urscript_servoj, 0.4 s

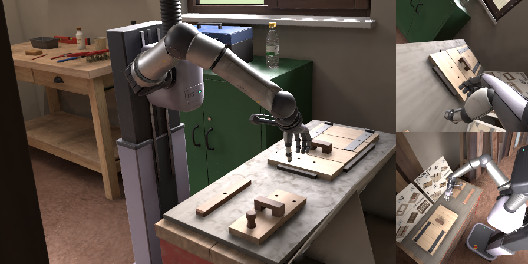R joints 124 17 27 87 8 -42 -97, 507 -20 120, 1 0 -100, -6 100 0, 51, tips 13 8 105, 18 71 106, 3 71 105, -11 71 102. Torso joints 730. Base. Camera 1074 -1046 648, -63 69 -36, 76 65 -7
servoj([2.1675, 0.3013, 0.4778, 1.5158, 0.1330, -0.7374, -1.6870])
rq_move(94)
set_thumb([0.013, 0.008, 0.105])
set_index([0.018, 0.071, 0.106])
set_middle([0.003, 0.071, 0.105])
set_ring([-0.011, 0.071, 0.102])
set_torso([0.730])
set_base([0.000, 0.000, 0.0000])

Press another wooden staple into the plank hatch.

servoj([2.1644, 0.4742, 0.3899, 1.4286, 0.0660, -0.8918, -1.7761])
rq_move(93)
